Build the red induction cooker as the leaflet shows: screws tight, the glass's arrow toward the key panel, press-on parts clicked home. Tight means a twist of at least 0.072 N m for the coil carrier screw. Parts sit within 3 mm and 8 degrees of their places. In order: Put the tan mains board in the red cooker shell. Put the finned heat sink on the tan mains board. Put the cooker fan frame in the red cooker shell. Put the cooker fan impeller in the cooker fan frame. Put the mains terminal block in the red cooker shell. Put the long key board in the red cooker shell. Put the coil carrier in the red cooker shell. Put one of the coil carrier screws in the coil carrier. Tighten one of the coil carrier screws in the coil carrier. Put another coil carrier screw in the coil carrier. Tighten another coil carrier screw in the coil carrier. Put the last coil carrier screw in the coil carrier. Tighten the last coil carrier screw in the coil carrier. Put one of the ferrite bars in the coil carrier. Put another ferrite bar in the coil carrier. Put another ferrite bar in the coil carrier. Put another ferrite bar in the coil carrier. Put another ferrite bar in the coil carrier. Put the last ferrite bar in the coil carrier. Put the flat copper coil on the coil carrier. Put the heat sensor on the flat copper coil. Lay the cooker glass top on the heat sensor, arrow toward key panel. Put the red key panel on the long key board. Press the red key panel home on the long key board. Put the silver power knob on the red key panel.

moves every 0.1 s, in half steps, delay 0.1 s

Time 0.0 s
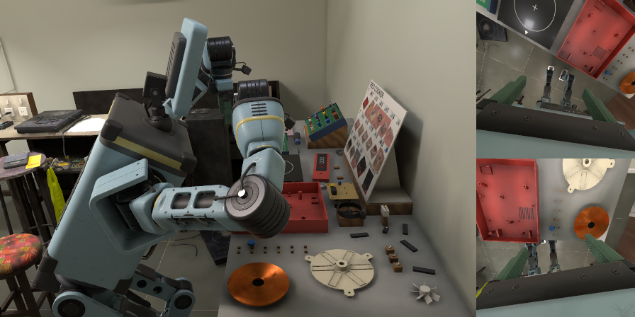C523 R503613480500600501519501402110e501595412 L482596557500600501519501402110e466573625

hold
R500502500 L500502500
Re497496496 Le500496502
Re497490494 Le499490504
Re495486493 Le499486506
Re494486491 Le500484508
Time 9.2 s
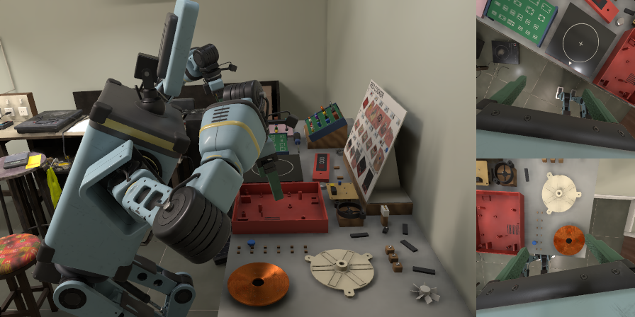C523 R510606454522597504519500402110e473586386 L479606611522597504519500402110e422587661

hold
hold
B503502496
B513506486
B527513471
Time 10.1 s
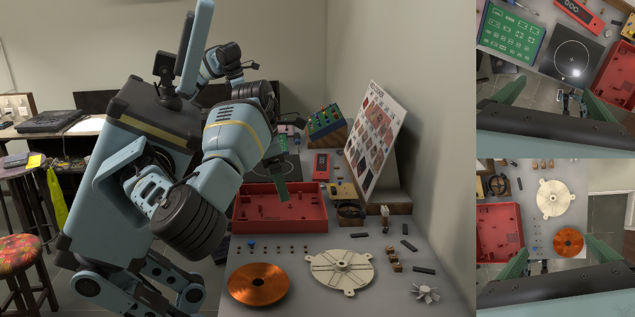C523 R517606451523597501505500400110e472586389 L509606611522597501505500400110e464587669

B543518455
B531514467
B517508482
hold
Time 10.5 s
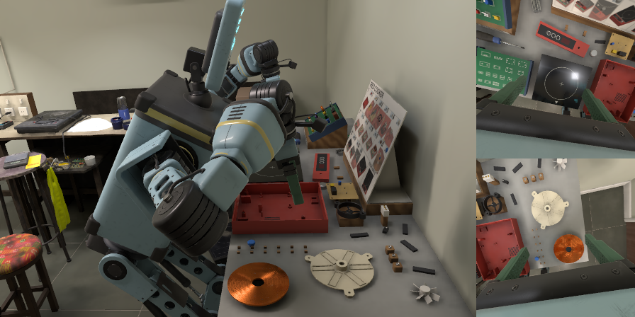C523 R525606448522597498493500400110e472586391 L536606607522598498493500400110e493587670

hold
hold
hold
hold
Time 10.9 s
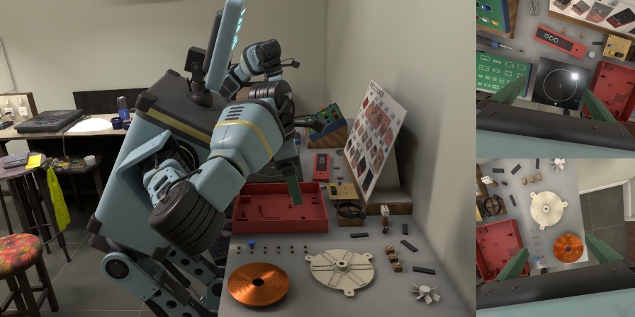C523 R523606447523597498493500400110e471586391 L534606607523597498493500400110e492587670

hold
hold
L505508485502510502460
L514520469505520503460
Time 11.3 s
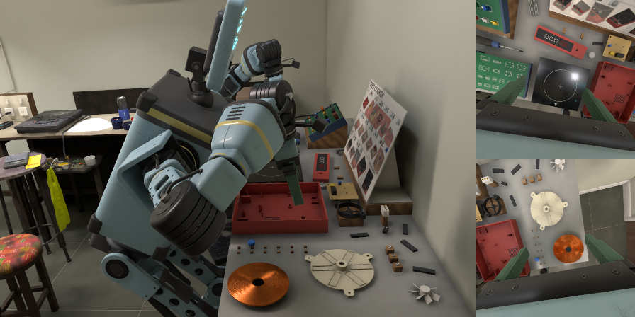C523 R524606447523597498493500400110e472586391 L535606606522597498492500400110e493587669

L525534448507534505460
L532542433509544504460
L535550420509552506460
L537552416509554506467
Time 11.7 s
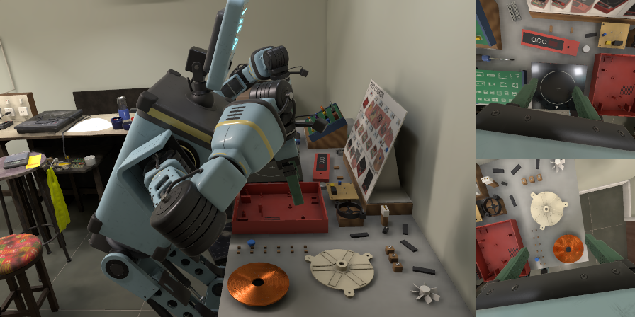C523 R524606447523597498493500400110e472586391 L541614594518598499465505406054e506587661

L539554415509556506500e575504435
L539554415509556506500e572506429
L539552415507556507500e566514430
L539552415505556507500e561520427
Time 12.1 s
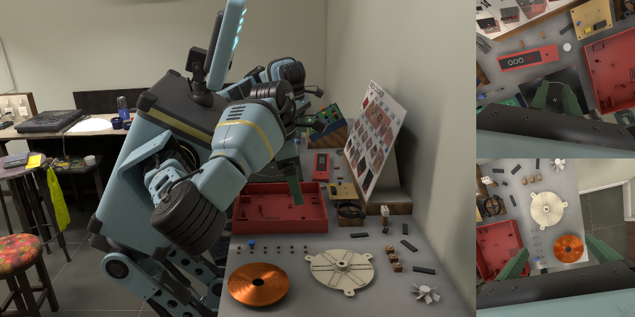C523 R524606447523597498493500400110e472586391 L549625576512599500430508429028e522589647

L539552415505556507500e557520424
L539552415503556506500
L539552415503558506500
L539552417503556506500
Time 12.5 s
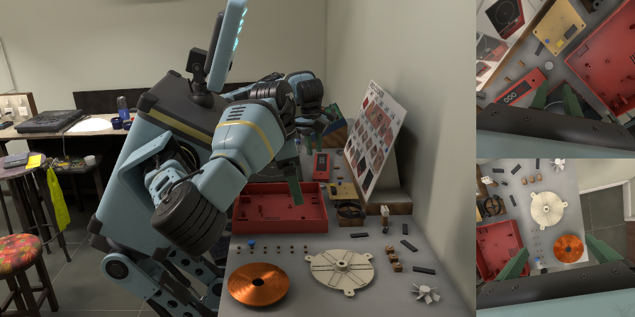C523 R524606447523597498493500400110e472586391 L557636558506600499407506464028e533594630

L537550419501554506500
L533546428501548506500
L526534444501536504500
L518522464500524502500
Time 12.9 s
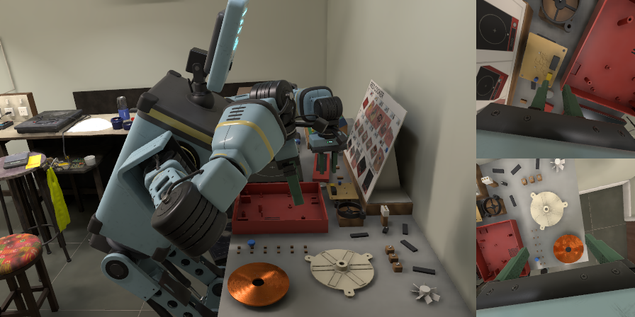C523 R524606447523597498493500400110e472586391 L564647541501600500400501501028e539600613

L509510482498512500500
hold
L502498500500500500500
Le500492498
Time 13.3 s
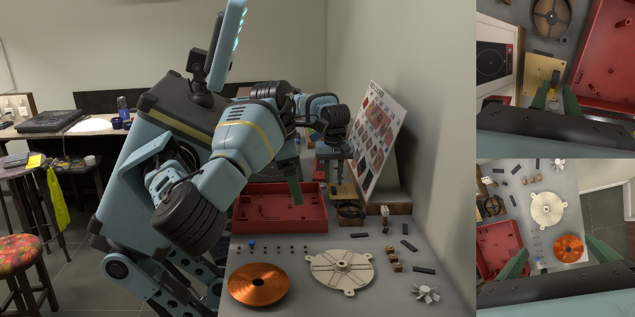C523 R524606447523597498493500400110e472586391 L566649538500600500400500509028e540601611

hold
L500500502
L500504502
L502512498
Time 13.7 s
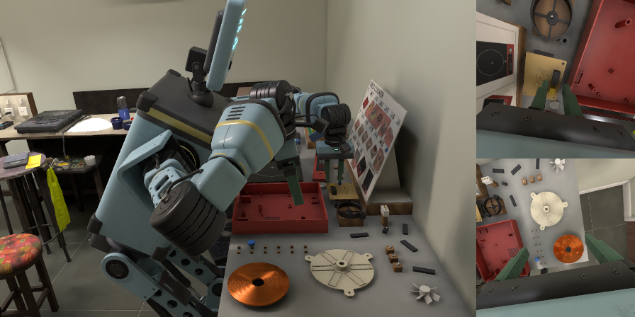C523 R524606447523597498493500400110e472586391 L566649538500600500400500509028e540600611

L501524496
L501534496
L499536496
L500530498
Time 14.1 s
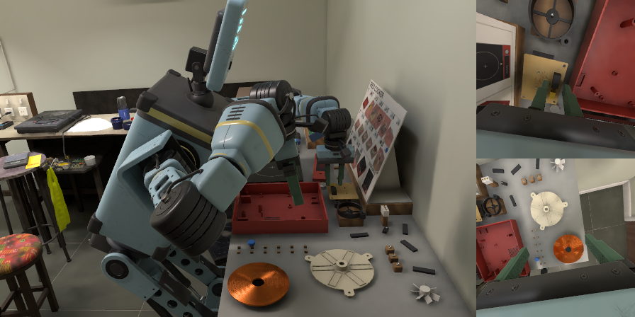C523 R524606447523597498493500400110e472586391 L566654537500600500400500509028e540603610

L500522500
L500514500
hold
hold
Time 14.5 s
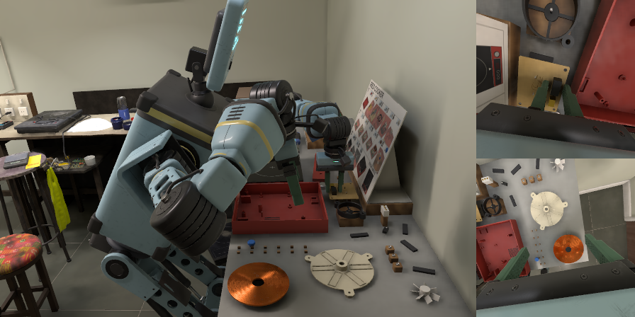C523 R524606447523597498493500400110e472586391 L566658537500600500400500509028e540605610

L500500500500500500472
hold
hold
hold
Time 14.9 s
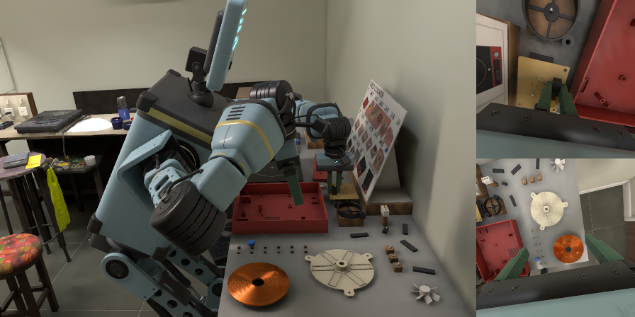C523 R524606447523597498493500400110e472586391 L566658537500600500400500509015e540605610

hold
hold
L500484500
L498468500500502500500
L482460503500516498500
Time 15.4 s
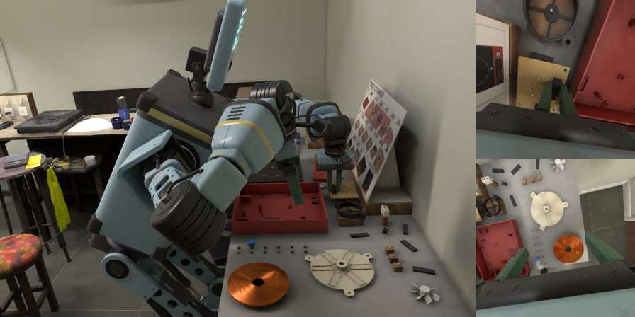C523 R524606447523597498493500400110e472586391 L566655537500600500400500510015e540604610

L463466509500532498500e496476521
L446478515500548500500
L434490515500558502500
L428498516500562502500
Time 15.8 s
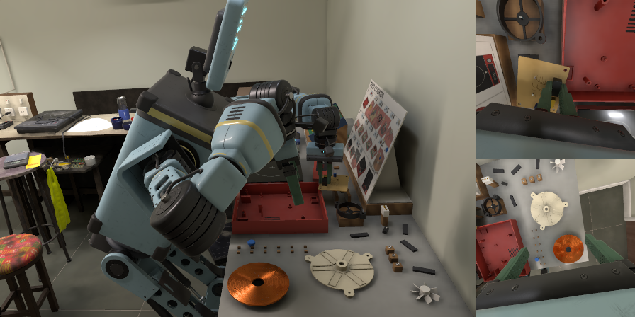C523 R524606447523597498493500400110e472586391 L555650539501600500409501541015e539601615

L426500516500564500500
L428500516500564500500
L428500516500564500500e494494520
L428498516500564502500
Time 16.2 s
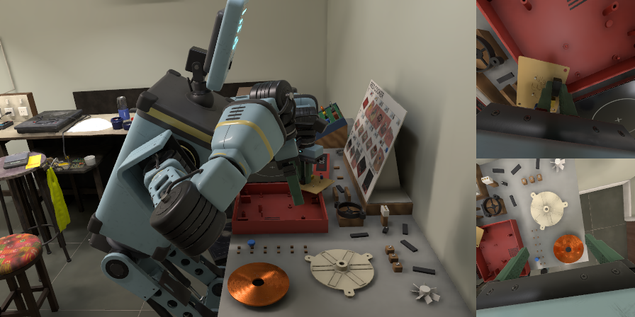C523 R524606447523597498493500400110e472586391 L539650543501600500438501579015e537601621

L426498518500564502500
L426500518500564500500
L428502516500562500500
L434502515500558502500
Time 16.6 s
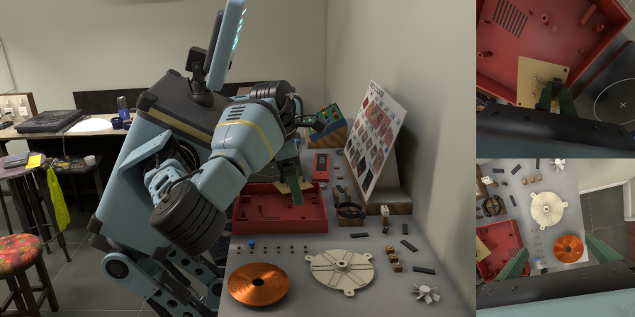C523 R524606447523597498493500400110e472586391 L524650547501600500481500598015e536602623

L440506514500552502500
L461514510500534500500
L482520503500516500500
L494516501
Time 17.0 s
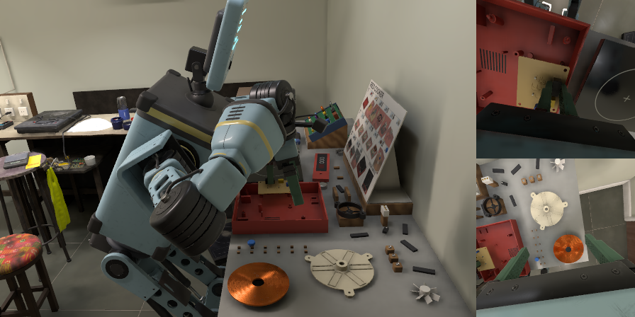C523 R524606447523597498493500400110e472586391 L515653549500600500508500600015e536604624

hold
hold
hold
L504506497
L505514495502500500500
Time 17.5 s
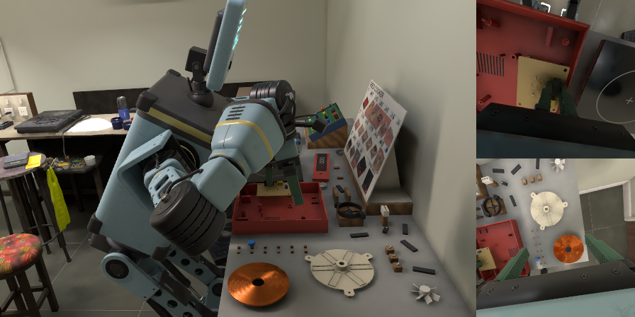C523 R524606447523597498493500400110e472586391 L515654549500600500508500600015e536605624

L505518495502502500500
L503518495
L502520498
L502522500
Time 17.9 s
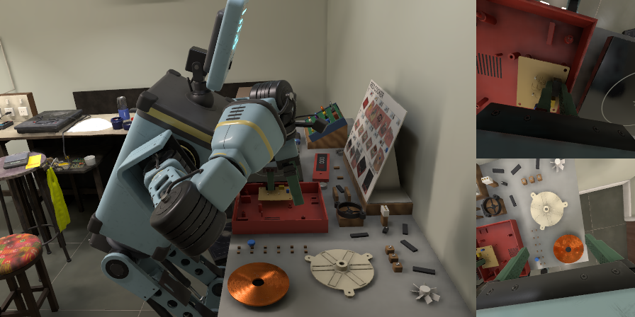C523 R524606447523597498493500400110e472586391 L516659548500600501509499600015e536607622

L500522500e500504498
L500522500e500504498
L500518500
L502516500
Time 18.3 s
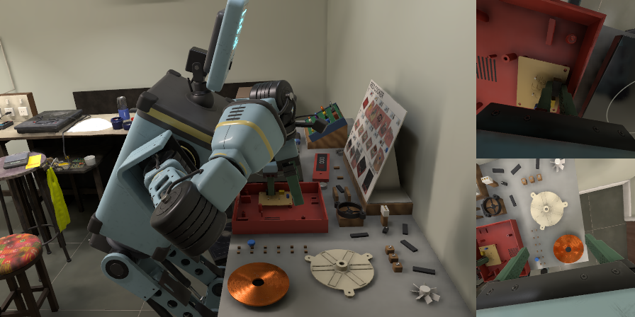C523 R524606447523597498493500400110e472586391 L516663548501600501509499600015e536609622

L502512500
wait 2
L502500500
L502500500500500500514
L502500500500500500508
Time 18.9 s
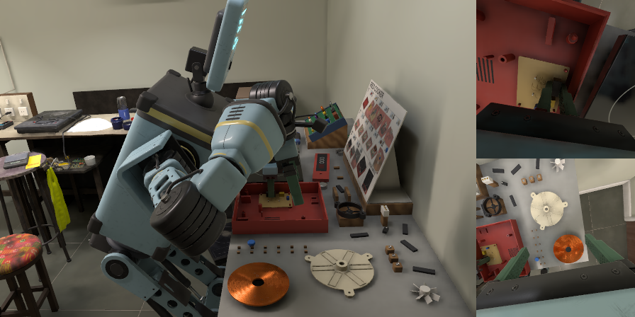C523 R524606447523597498493500400110e472586391 L516664548500600501509499600016e536610622

hold
L500498500
hold
hold
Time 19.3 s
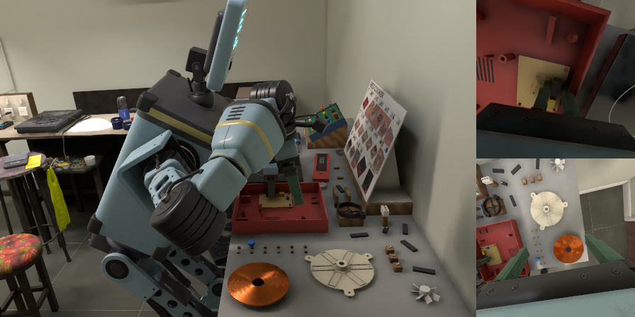C523 R524606447523597498493500400110e472586391 L516664548500600501509499600023e536610622

hold
L500484500
L500462500
L500438500
L503426504500496500500
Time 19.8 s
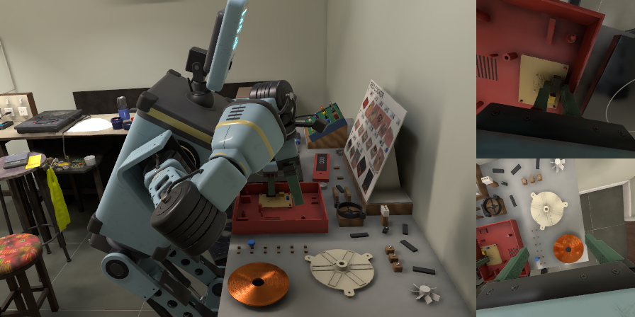C523 R524606447523597498493500400110e472586391 L516658548500600501509499600023e537605622

L518428519500478500500
L533440536500460500521
L544466549500446500500
L551488555500436500500
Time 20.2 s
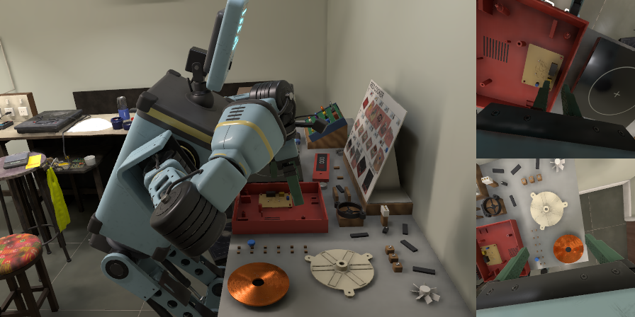C523 R524606447523597498493500400110e472586391 L521644553500600500489500599038e533598631

L554500559502432500500e466494566
L554500559502434500500
L554500559500432500500
L552502559500432500500
